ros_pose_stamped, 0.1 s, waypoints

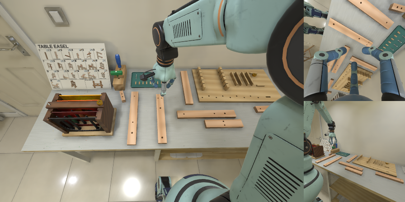R 413 185 278, 0 0 -100, 100 5 0, 45, tips 0 -30 146, 26 15 146, -27 15 146. Base. Camera 40 215 741, 54 2 -84, 5 -100 0
pose: {position: {x: 0.4128, y: 0.1848, z: 0.2780}, orientation: {x: -0.690, y: -0.724, z: 0.001, w: 0.001}}
gripper: {position: 0.0447}
thumb: {thumb_x: 0.0000, thumb_y: -0.0303, thumb_z: 0.1463}
index: {index_x: 0.0263, index_y: 0.0154, index_z: 0.1462}
middle: {middle_x: -0.0266, middle_y: 0.0146, middle_z: 0.1462}
base: {forward: 0.0000, left: 0.0000, turn_left: 0.000}

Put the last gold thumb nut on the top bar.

pose: {position: {x: 0.4123, y: 0.1841, z: 0.2787}, orientation: {x: -0.692, y: -0.722, z: -0.001, w: 0.001}}
gripper: {position: 0.0449}
thumb: {thumb_x: 0.0000, thumb_y: -0.0308, thumb_z: 0.1464}
index: {index_x: 0.0264, index_y: 0.0160, index_z: 0.1461}
middle: {middle_x: -0.0266, middle_y: 0.0147, middle_z: 0.1462}
base: {forward: 0.0066, left: -0.0861, turn_left: -0.001}
